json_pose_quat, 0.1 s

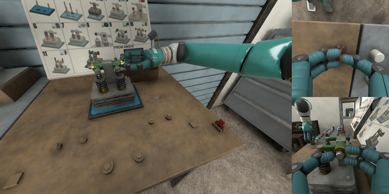R 519 -41 127, -9 99 -5, 100 9 -1, 17, tips 0 -19 130, 12 16 131, -12 14 130. L 275 269 19, 0 0 -100, -1 100 0, 0, tips 0 9 131, 12 -7 132, -12 -7 131. Base. Head -17 40. Camera 189 -25 251, 73 -23 -64, -29 -96 0
{"right": {"position": [0.519, -0.041, 0.127], "rotation": [0.508, -0.492, -0.534, -0.463], "gripper": 0.017, "thumb": [0.000, -0.019, 0.130], "index": [0.012, 0.016, 0.131], "middle": [-0.012, 0.014, 0.130]}, "left": {"position": [0.275, 0.269, 0.019], "rotation": [0.000, -0.004, 1.000, 0.000], "gripper": 0.000, "thumb": [0.000, 0.009, 0.131], "index": [0.012, -0.007, 0.132], "middle": [-0.012, -0.007, 0.131]}, "base": [0.000, 0.000, 0.000], "head": [-0.298, 0.696]}

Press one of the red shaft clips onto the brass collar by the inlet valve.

{"right": {"position": [0.519, -0.038, 0.127], "gripper": 0.002, "thumb": [0.000, -0.014, 0.127], "index": [0.012, 0.010, 0.127], "middle": [-0.012, 0.011, 0.129]}, "left": {"thumb": [0.000, 0.005, 0.126], "index": [0.012, -0.003, 0.128], "middle": [-0.012, -0.003, 0.128]}, "head": [-0.296, 0.696]}
